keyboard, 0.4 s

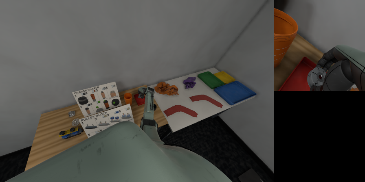R 52 882 619, -1 100 2, -36 -2 93, 42, tips 20 26 148, 31 87 150, 8 88 150, -13 52 68. Base. Head 61 52. Camera 965, 0 79 62, 100 0 0

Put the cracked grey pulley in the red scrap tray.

> a1 f5 x14
